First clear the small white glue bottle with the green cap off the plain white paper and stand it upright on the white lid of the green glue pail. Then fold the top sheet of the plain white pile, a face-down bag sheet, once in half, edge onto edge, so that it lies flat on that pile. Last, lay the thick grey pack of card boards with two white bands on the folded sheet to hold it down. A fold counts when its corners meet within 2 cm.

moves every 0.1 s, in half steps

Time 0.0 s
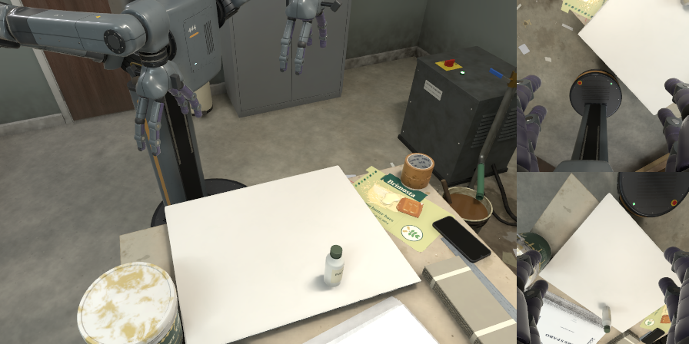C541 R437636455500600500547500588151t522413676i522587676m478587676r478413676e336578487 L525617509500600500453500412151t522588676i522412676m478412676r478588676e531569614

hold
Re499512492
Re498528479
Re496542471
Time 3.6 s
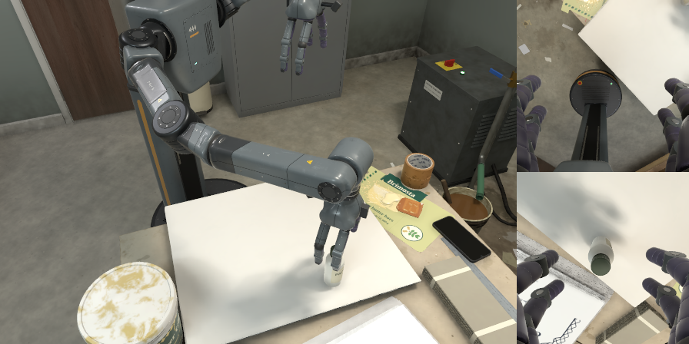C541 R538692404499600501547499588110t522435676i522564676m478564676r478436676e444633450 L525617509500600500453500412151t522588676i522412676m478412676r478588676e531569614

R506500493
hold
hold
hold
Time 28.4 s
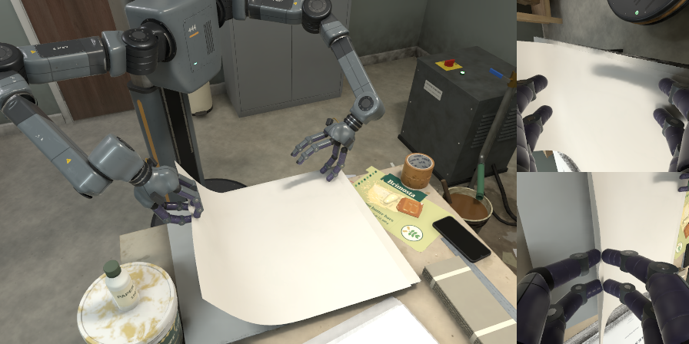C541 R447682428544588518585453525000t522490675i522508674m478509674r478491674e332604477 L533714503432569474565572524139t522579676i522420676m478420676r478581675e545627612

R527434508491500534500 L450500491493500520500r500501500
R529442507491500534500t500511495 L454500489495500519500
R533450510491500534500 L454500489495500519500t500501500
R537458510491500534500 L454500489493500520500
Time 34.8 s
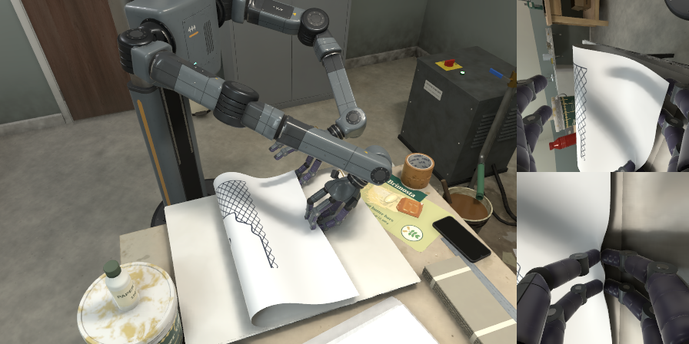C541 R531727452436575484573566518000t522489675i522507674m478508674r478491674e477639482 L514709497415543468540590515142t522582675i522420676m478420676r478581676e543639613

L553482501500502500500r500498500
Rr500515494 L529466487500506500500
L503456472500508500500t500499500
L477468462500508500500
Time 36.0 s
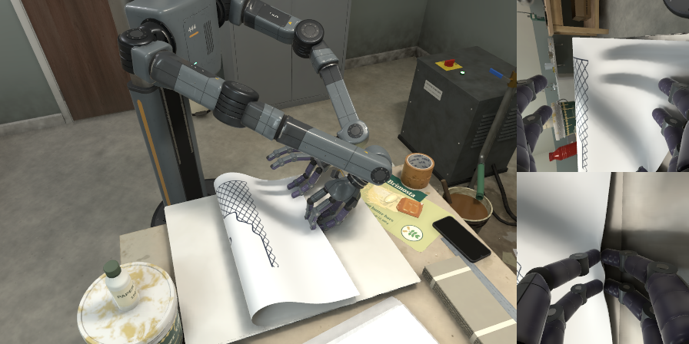C541 R531727452436575484573566518000t522489675i522507674m478508674r478491674e477638482 L509712487412542476540591511139t522578676i522420676m478420676r478579676e537643597

R490484498t500500499i500502500m500501499r500500499
R493482499t500493501i500510502m500509501r500491502
R500484500t500494501m500507501r500491502 Lt500503499
R513484505t500487501i500517502m500515502r500484502 Lr500503499
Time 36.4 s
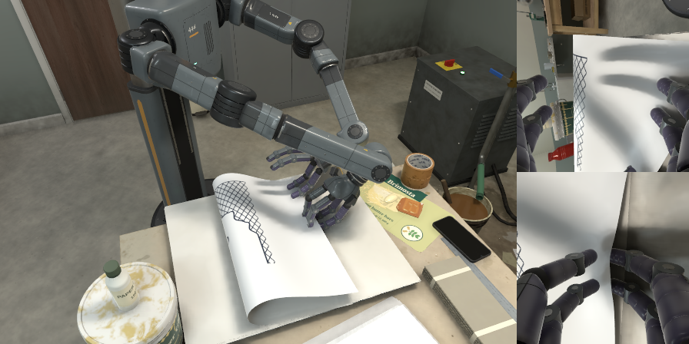C541 R530724452435575484572567518013t522483676i522516676m478516675r478484675e475636478 L509712487413542476541591511138t522577676i522420676m478420676r478577676e537644597

R525480509t500496500i500506501m500505501r500494501 Lt500504499r500504499
R526468510t500490500i500510500m500510500r500490500
R520456507500498500500t500485500i500514500m500515500r500485500 Lr500504499
R507454497503488497500t500477500i500522500m500523500r500477500 Lt500505499r500505499
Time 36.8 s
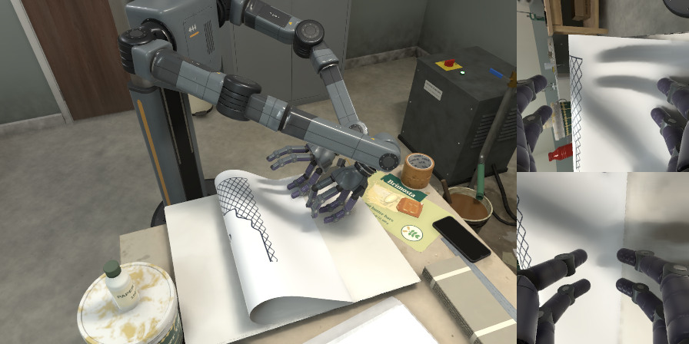C541 R535716454436575483572566520044t522468676i522531676m478531676r478469676e479634483 L509712487413542476541591511138t522578676i522420676m478420676r478578676e537644597

R493460490509480496500t500475500i500526500m500526500r500474500
R487460484513474494500t500474500i500527500m500527500r500473500
R485458485516470491500t500474500i500528500m500528500r500473500 L500504500t499505499r500505499
R483456486516470491500t500474499i500528499m500528499r500472499
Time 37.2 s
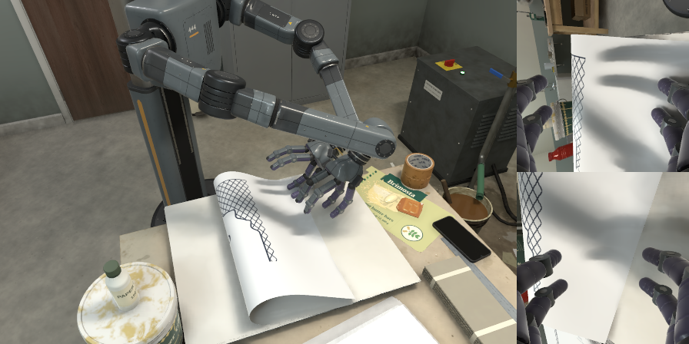C541 R532707450445580478569559541111t522434677i522564677m478564677r478436677e470622469 L509711487413542476541591511139t522579676i522420676m478420676r478579676e537643597

R478458485516470491500t500474499i500527499m500527499r500473499
R472464486515470494500t500485500i500519499m500519499r500481499 Lt500505499
R468466486515470494500t500493501 Lr500505498
R461470486517470493500t500496500
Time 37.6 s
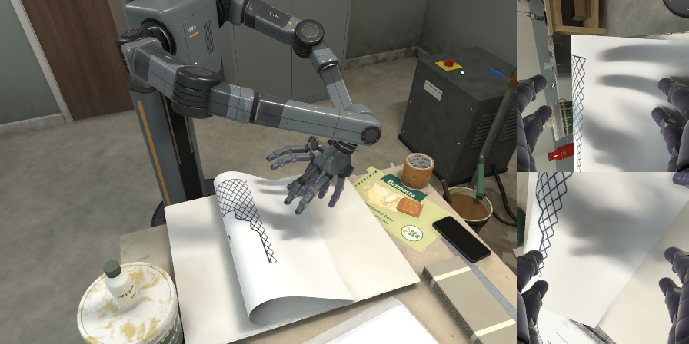C541 R526699447456586475560549563151t522414677i522588676m478588676r478413675e457613456 L509711487413542476541591511139t522579676i522420676m478420676r478579676e537643597

R455474487517470493500 Lt499506499
R448480490514470492500t500499499e418472457
R440484491514470492500t500501500 Lr500506498
R433486492515470494500
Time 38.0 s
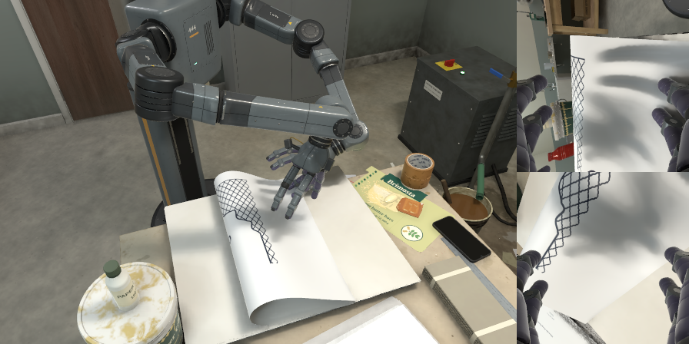C541 R514695445468591475546538580151t522412676i522588676m478588676r478413675e438607446 L509711487413542476541591512139t522579677i522420676m478420676r478579676e537643597

R431490491515470494500 Lt500506498
R431492491517470493500 Lr500505499
R430492493517470493500
R430490495515470494500
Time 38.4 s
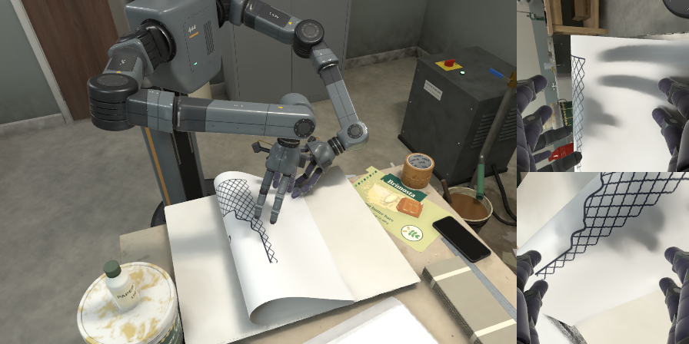C541 R499693444479596479527526593151t522413676i522588676m478588676r478413675e414608440 L509711487413542476541591512140t522579676i522420676m478420676r478579676e537643597

R429492498515470494500 Lt500506498
R430494504515470494500
R429496511515470494500
R429496522515470494500
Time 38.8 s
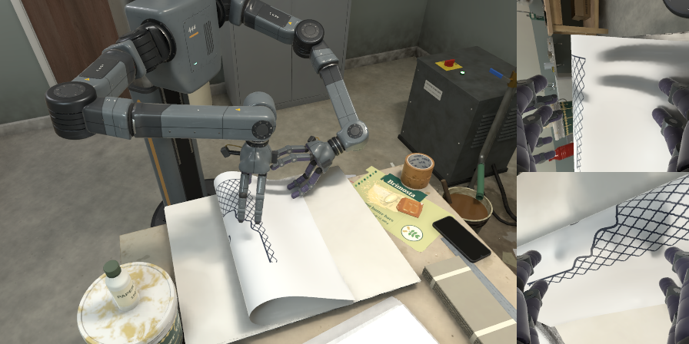C541 R484692446490598486505515599151t522413676i522588676m478588676r478413675e390612440 L509711487413542476541591512140t522579676i522420676m478420676r478579676e537643597

R429496533515470494500
R430500545515470494500
R430506554515470494500
R432518555515472494500
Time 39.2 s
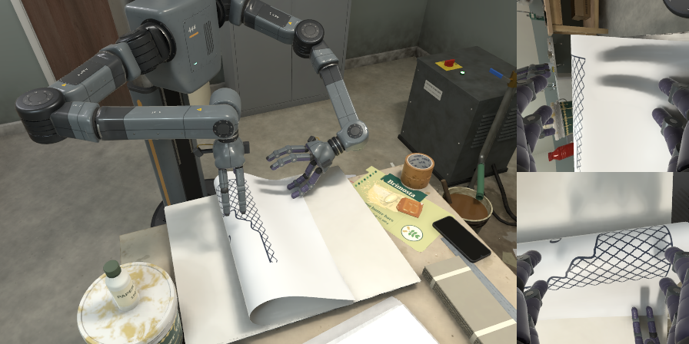C541 R468693456498600495482505598151t522413676i522588676m478588676r478413675e367619447 L509711487413542476541591511140t522580676i522420676m478420676r478580676e537643597

R441534550513476494500e425532543
R461558530508486499500e459522526
R483574512504496500500e486508508
R488580498e496502502
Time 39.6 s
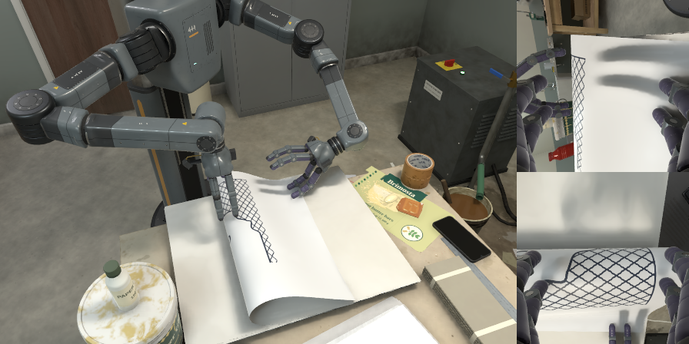C541 R461706462500600500473500596151t522413676i522588676m478588676r478413675e357624453 L509711487413542476541591511140t522580676i522420676m478420676r478580676e537643597

R489572494
R487564495
R486558497
R489552496
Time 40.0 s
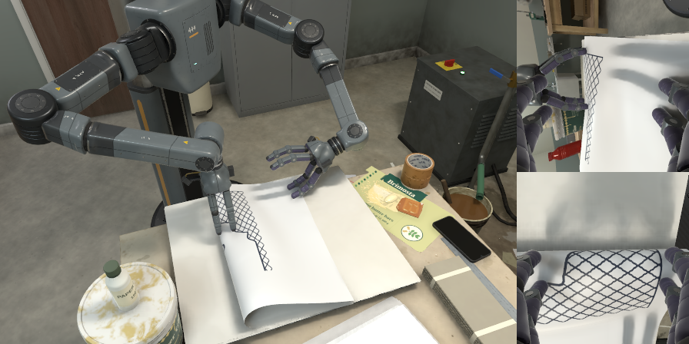C541 R458720461500600500473500596151t522413676i522588676m478588676r478413675e357623453 L509711487413542476541591511140t522580676i522420676m478420676r478580676e537643598

R494548496r500500501
R497544497
R497538499
R498524501
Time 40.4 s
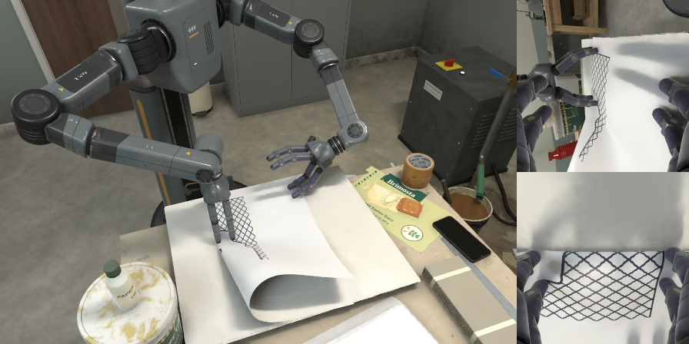C541 R457728461500600500473500596151t522412676i522588676m478588676r478412676e359623451 L509711487413543476541590511140t522580676i522420676m478420676r478580676e537643598

R500510500
Rr500501500
hold
hold
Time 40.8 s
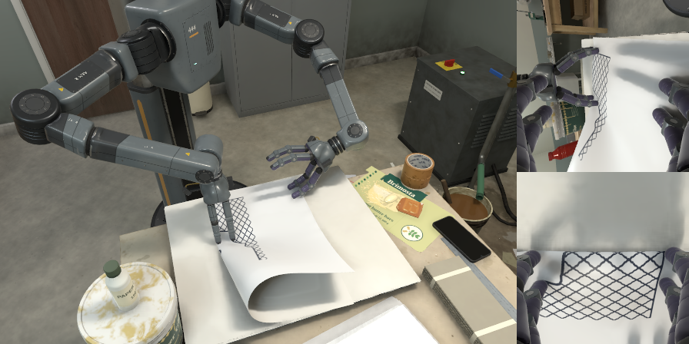C541 R457728461500600500473500596151t522412676i522588676m478588676r478412676e359623451 L509711487413543475541590511140t522580676i522420676m478420676r478580676e537643598

Lr500504499
hold
hold
Ri500499501m500499501r500502501 Lt500505499
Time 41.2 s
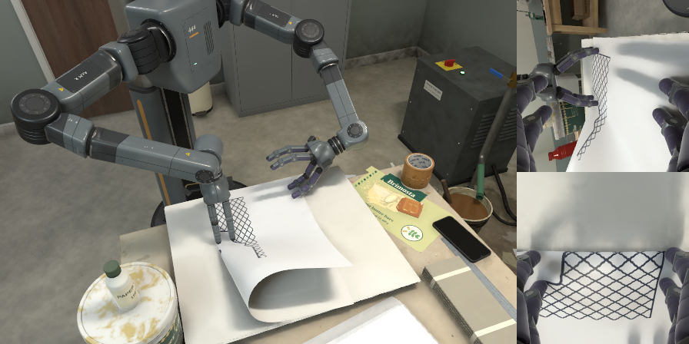C541 R457728461500600500473500596151t522412676i522588676m478588676r478412676e359623451 L509711487413543475541590511140t522580676i522420676m478420676r478580676e537643598

Lr500503499
hold
hold
Ri500499500
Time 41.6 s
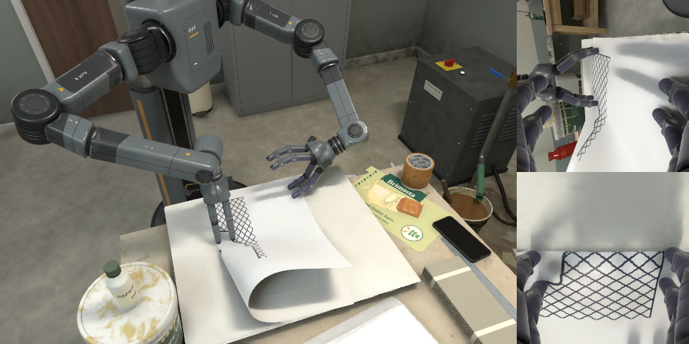C541 R457728461500600500473500596151t522412676i522588676m478588676r478412676e359623451 L510711487413543476541590511140t522580676i522420676m478420676r478580676e537643598

Rr500503500
hold
hold
Rr500502501 Lr500503499
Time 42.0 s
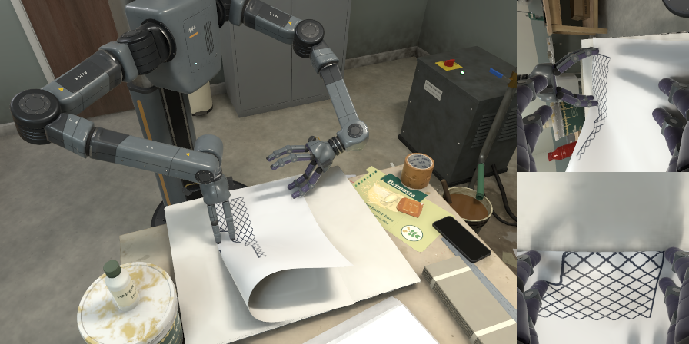C541 R457728461500600500473500596151t522412676i522588676m478588676r478412675e359623451 L510711487413543476541590511140t522580676i522420676m478420676r478580676e537643597

Lt500505498
hold
hold
Rm500500499r500502501
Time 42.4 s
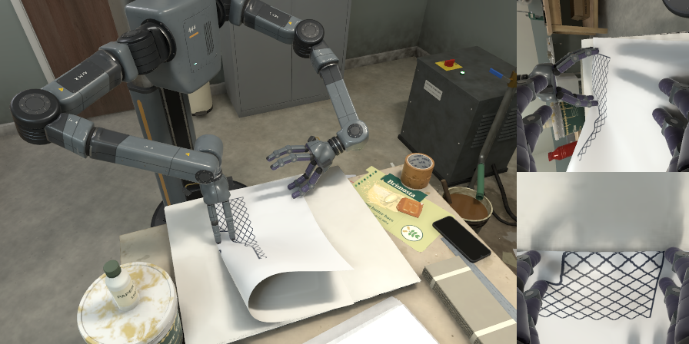C541 R457728461500600500473500596151t522412676i522588676m478588676r478412676e359623451 L509711487413543476541590511140t522580675i522420676m478420676r478580676e537643598

Rt500501500
Rt500501501r500502502
Lt500504499r500502500
hold
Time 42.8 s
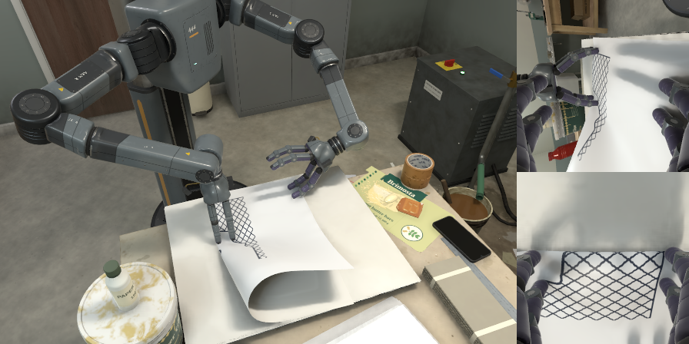C541 R457728461500600499473501596151t522412676i522588676m478588675r478412677e359623451 L509711487413543476541590511140t522580675i522420676m478420676r478580676e537643598

Rm500499501
Rr500502500
hold
Rt499501500 Lt500504500
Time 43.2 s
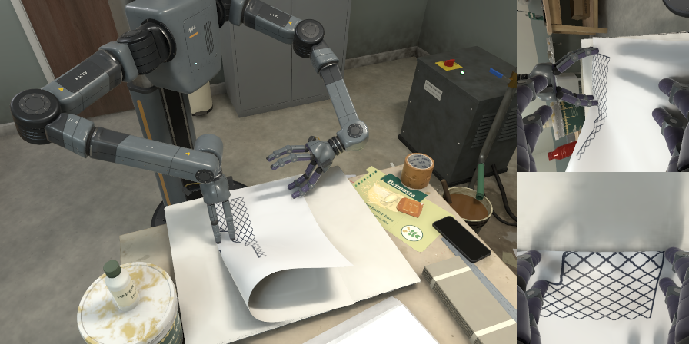C541 R457728461500600500473500596151t522413677i522588676m478588676r478413676e359623451 L510711487413543475541590511140t522580676i522420676m478420676r478580676e537643598

hold
hold
Rt500501499 Lt500505499
Ri500498500
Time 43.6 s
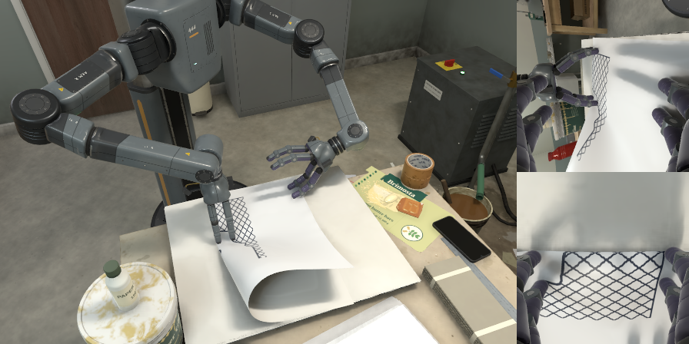C541 R457728461500600500473500596151t522413676i522588676m478588676r478413676e359623451 L510711487413543476541590511140t522579676i522420676m478420676r478580676e537643597

hold
hold
Rt500501501m500499501 Lt500505498
Ri500499501
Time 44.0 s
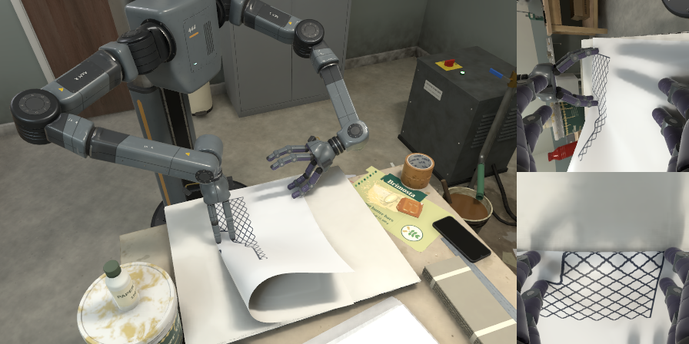C541 R457728461500600500473500596151t522412675i522587675m478588676r478413676e359623451 L510711487413543476541590511140t522579676i522420676m478420676r478580676e537643597

Lr500502499
Rt500501501
hold
hold
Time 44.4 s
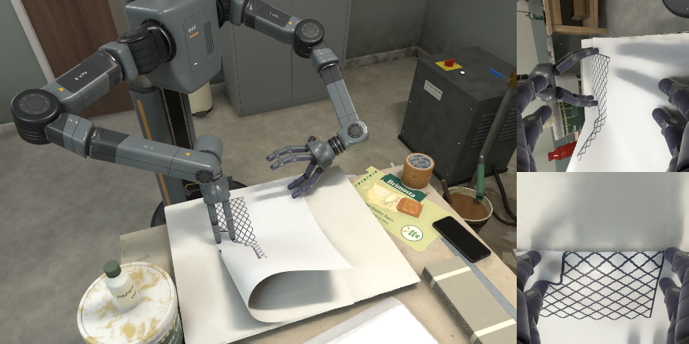C541 R457728461500600500473500596151t522413676i522587676m478588676r478413676e359623451 L510711487413543476541590511140t522579676i522420676m478420676r478580676e537643598

Rr500501500
Ri500500501
hold
hold
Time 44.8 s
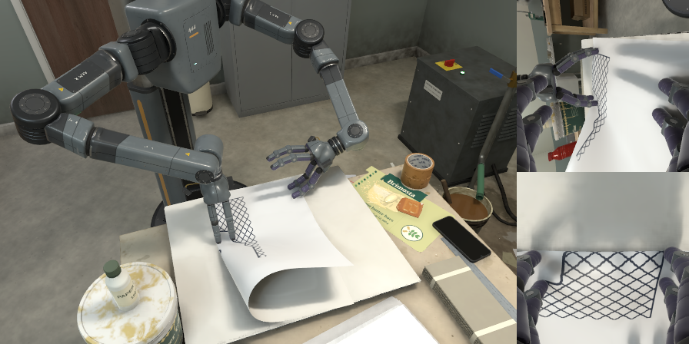C541 R457728461500600500473500596151t522413676i522587677m478588676r478413676e359623451 L510711487413543476541590511140t522579676i522420676m478420676r478580676e537643597

R503476501i500500499m500499500
R505446502r500501501 Lr500502500
R507418501i500501499
R509404496t500499500m500501500r500499500
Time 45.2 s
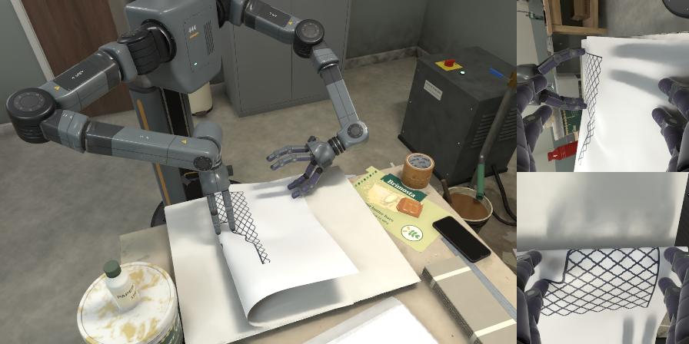C541 R458715461500600500473500596151t522413676i522587676m478587676r478413676e356623453 L510711487413543476541590512140t522579676i522420676m478420676r478579676e537643598

R515406478
R521414458
R528434433 Lt500505499
R533454414
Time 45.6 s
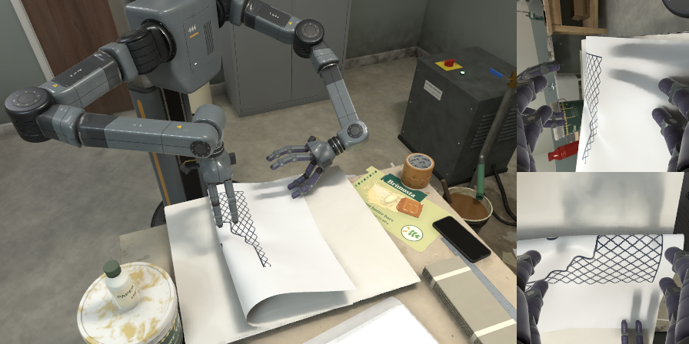C541 R463698450500600500473500596151t522412676i522588676m478588676r478413676e356622453 L509711487413543476541590511140t522580676i522420676m478420676r478579676e537643597

R534466407
R535472404
R534474407
R534472407
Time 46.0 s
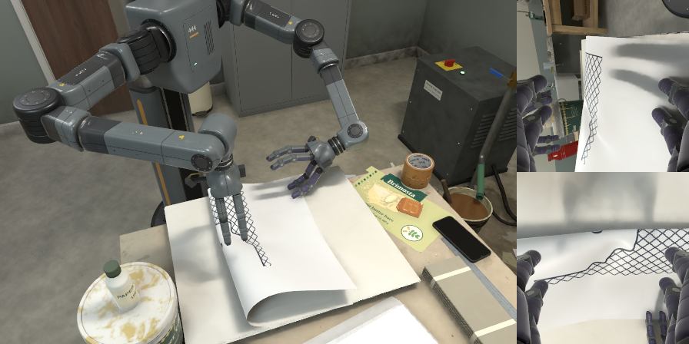C541 R469693432500600501473499596151t522412676i522588676m478588676r478413676e365620448 L510711487413543476541590512140t522579676i522420676m478420676r478579676e537643597

R532478408
R532488408
R527506412 Lr500503499
R522524419e543490488
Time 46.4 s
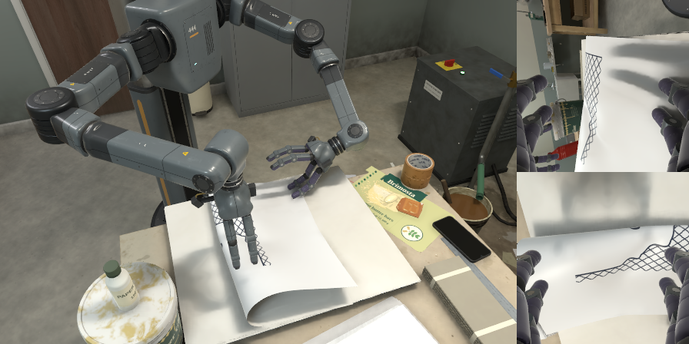C541 R477691410500600501473499596151t522412676i522588676m478588676r478413676e376617443 L510711487413543476541590512140t522579676i522420676m478420676r478579676e537643597

R515542433e535492491
R508556449e528498494
R499566468e516506497
R492568486e504508500
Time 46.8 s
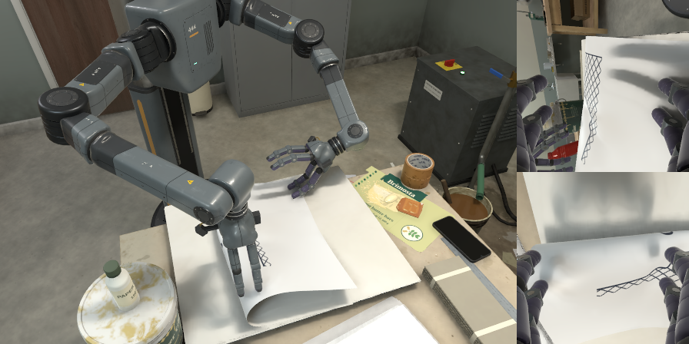C541 R478703400499600501473499596151t522412676i522588676m478588676r478413676e383617441 L510711487413543476541590512139t522579676i522420676m478420676r478579676e537643597

R488570497e500510500
R488568498e502508499 Lt500506499
R490564498e504506498
R490560498
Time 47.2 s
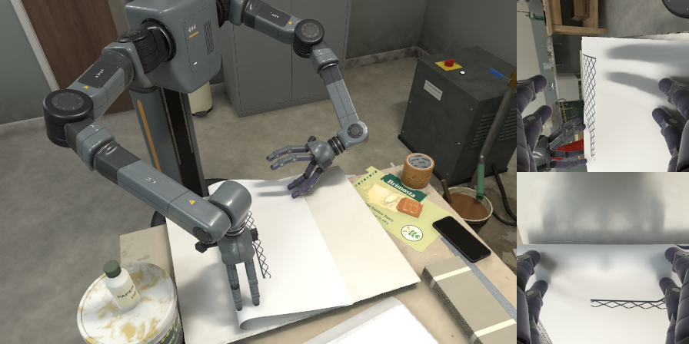C541 R476717399499600500473500596151t522412676i522588676m478588676r478412676e384618441 L510711487413543476541590512140t522579676i522420676m478420676r478580676e537643597

R490554498
R493548499
R493542499 Lt500506498
R493538499m500499499
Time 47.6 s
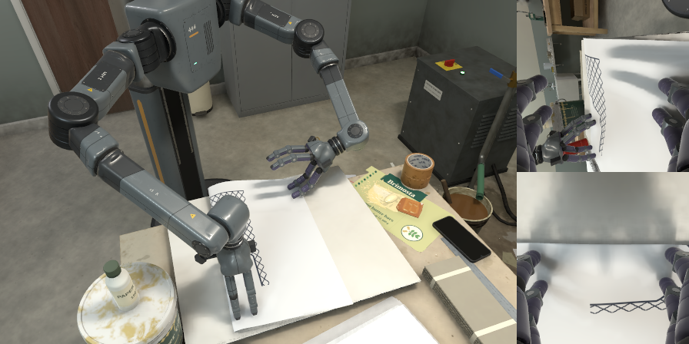C541 R474727399500600500473500596151t522412676i522588676m478588676r478412676e386620441 L510711487413543476541590512140t522579676i522420676m478420676r478580676e537643597

R497522499
Rt500500499 Lr500503499
hold
R499506498
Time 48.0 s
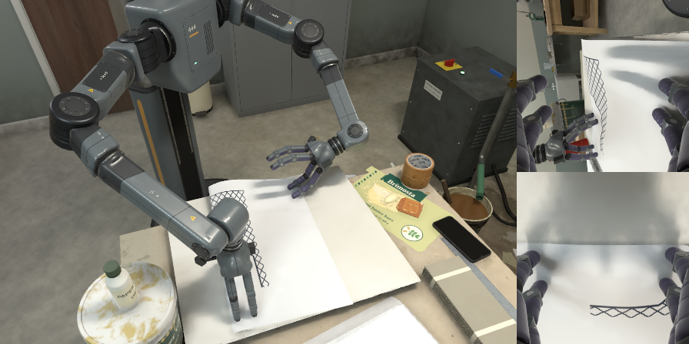C541 R474728399500600500473500596151t522412675i522588676m478587675r478412676e386620441 L509711487413543476541590511140t522580676i522420676m478420676r478580676e537643597

Rt500501500
hold
R500488500i500499501m500500501
R502464499
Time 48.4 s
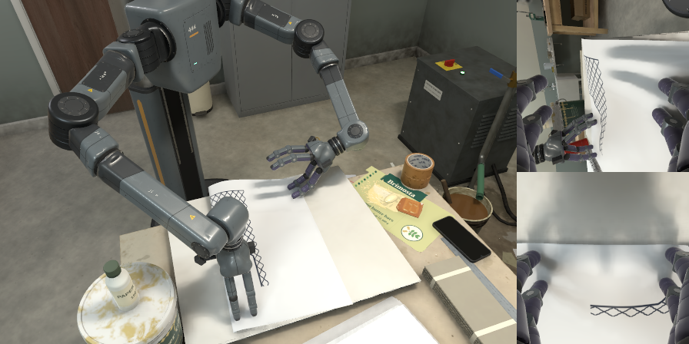C541 R474727399500600500473500596151t522412675i522588676m478587675r478412676e386620441 L510711487413543476541590511140t522579676i522420676m478420676r478580676e537643597

R507432501500498500500 Lt500506498
R514410503498496501500t500500501i500498500
R532402504493490503500i500499500 L499490503
R553408507485482506500i500500499 L501470502
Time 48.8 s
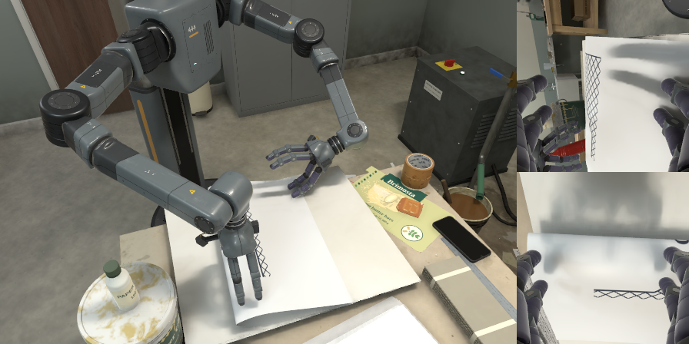C541 R478708399499600496468504595151t522412676i522586676m478587676r478412676e383618441 L509710487413543476541590512144t522584674i522420676m478420676r478582675e537643598

R568420510482474508500e542474491 L509448507499498498500t500501500r500500501e520462522
R572428510477472508500i500501500 L517436519500498496500t500496501r500498501e526448539
R574432510477472508500i500501500 L535436540502494488500t500495502e532442560
R572434510477470508500 L552448560503490481500e534436579
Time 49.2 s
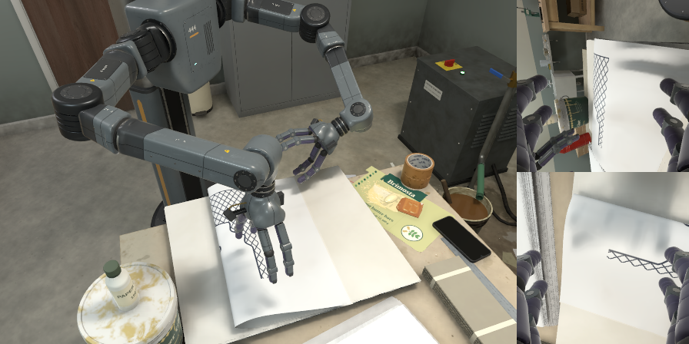C541 R494692400496598479448516584151t522413676i522588676m478587676r478412676e393613440 L515697493417549473547587514141t522581676i522420676m478420676r478580676e543633606

R572434510477470508500 L566456572504490479500
R572436510477472508500 L569460575504490479500
R573438508477472508500 L569462575505490476500
R573440508477472508500 L569462575505490476500
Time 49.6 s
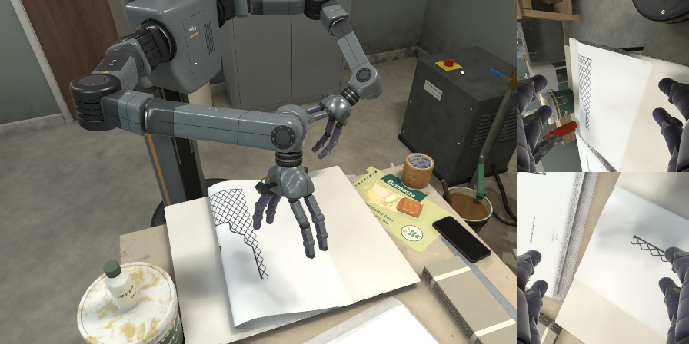C541 R508679402497593464432524569151t522413676i522588676m478587676r478412676e405607439 L529690507428562468558579520140t522580676i522420676m478420676r478580676e547619626

R572442510477472508500e556466509 L567462575505490476500
R574446510476470506500t500502500i500498500m500498500r500502500 L566464576505488476500e492446577
R577448508476470506500t500503501i500495502m500496502r500505502 L560464579507488475500e486446578
R578454510476472506500t500500499i500499500m500500499r500501500 L555462583506488473500e479450583
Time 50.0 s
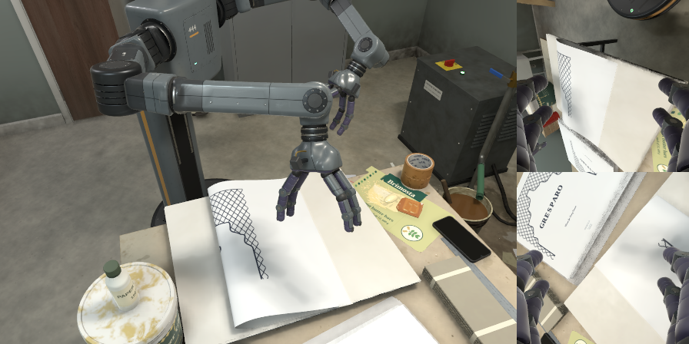C541 R525667403502586449417530547151t522414677i522586676m478586677r478414676e418600442 L543682524444575464570566529140t522580676i522420676m478420676r478580676e545607645

R578462510476472506500t500502500i500496501m500496501r500504501 L551464587507486471500
R580466509476470506500t500507502i500489503m500489503r500511503 L546466591506486469500
R582468508476470506500t500500499i500501499m500501499r500499499 L537470591506486469500
R582472508476472506500t500498499 L529472592508486468500e455496593
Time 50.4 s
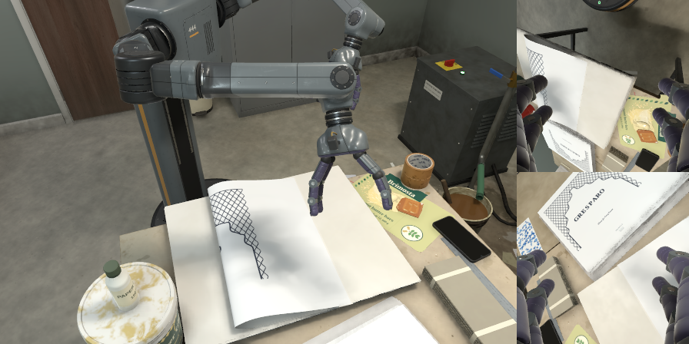C541 R545658404511575435407531519144t522417677i522580678m478581678r478419678e431596446 L555674546471588462579545541140t522580676i522420676m478420676r478580676e538600666

R585478509476472506500 L523474593510484467500
R586482508476470506500m500503499 L518476592508484468500
R588484508478470505500 L515476590508486468500
R586484508478470505500i500501500 L512478584509486470500
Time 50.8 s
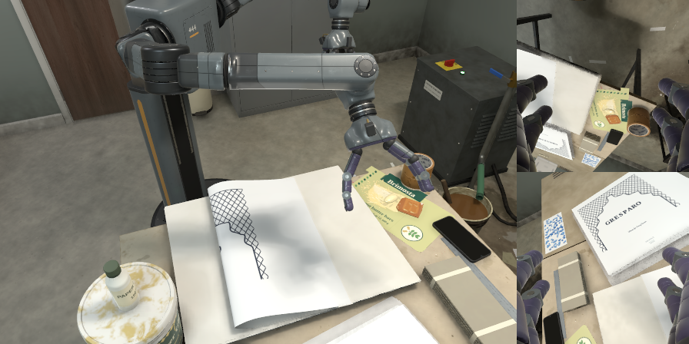C541 R565653406523564427404527494151t522415676i522585676m478586676r478415676e444595451 L560669566498593464582522553140t522580676i522420676m478420676r478580676e525603687

R588486508476470506500 L511484567508488477500
R587488506476470506500 L509490546506492484500
R589488505478470505500 L504496524505496491500
R589488505478470505500 L501498508503498497500
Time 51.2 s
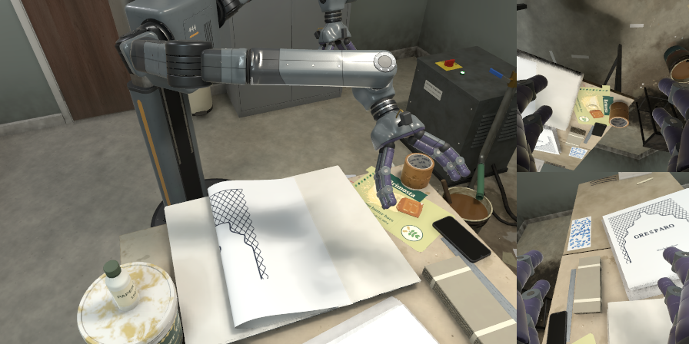C541 R585649408536553423407518469151t522415676i522586676m478586676r478415676e455596458 L562667575510594467581512558140t522580676i522420676m478420676r478580676e517608696

R587486506476468506500
R587486506476468506500
R585486505478470505500
R581486506480472504500
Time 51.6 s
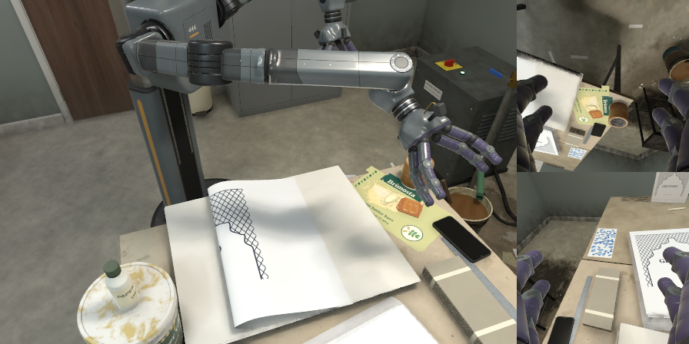C541 R603646409549544424414507449151t522415676i522586676m478586676r478415676e466600467 L562667575510594467581512558140t522580676i522420676m478420676r478580676e517608696

R567490504482476503500
R548494501487482501500
R526496500493490499500 L500500500
hold
